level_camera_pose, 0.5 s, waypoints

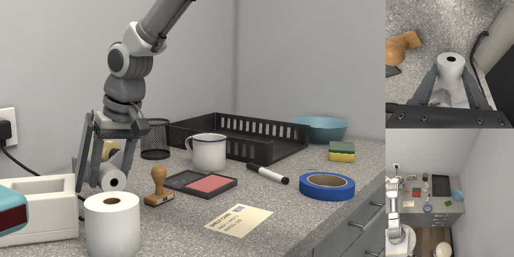R -165 283 801, -23 96 16, -86 -12 -50, 49. Camera 333, 0 22 98, 100 0 0
R459571450477596516414488450049

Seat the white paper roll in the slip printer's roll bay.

R464530452477596517412487455041
